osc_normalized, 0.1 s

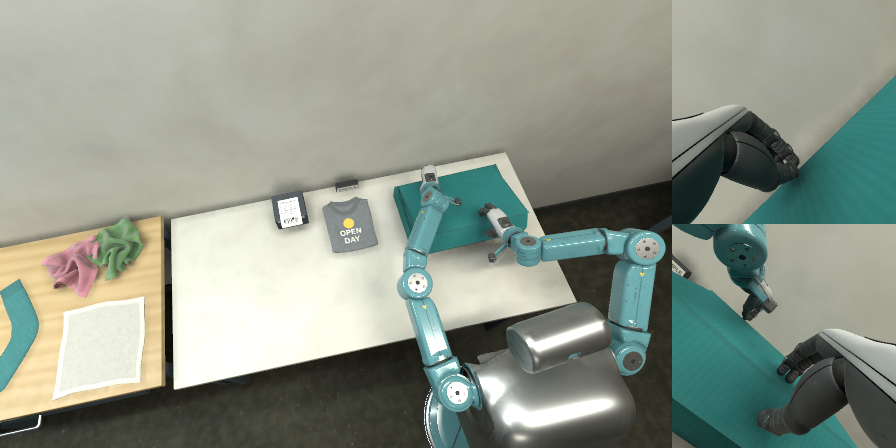R 625 -40 145, 35 1 -94, 94 1 35, 48, tips 15 15 125, 21 78 125, 4 78 126. L 861 81 96, 37 -10 -93, -92 13 -38, 0, tips 15 -42 123, 22 -52 125, 4 -49 125. Base. Camera 170 503 1344, 43 -4 -90, -20 -98 -5

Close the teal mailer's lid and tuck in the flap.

[0.000, 0.000, 0.000, 0.000, 0.000, 0.000, 0.04, 0.000, 0.000, 0.000, 0.000, 0.000, 0.000, 0.000, 0.000, 0.000, -0.001, 0.000, -0.011, 0.000, 0.000, 0.000, 1.00, 0.000, 0.000, 0.000, 0.000, 0.000, 0.000, 0.000, 0.000, 0.000, 0.000, 0.000, 0.000]
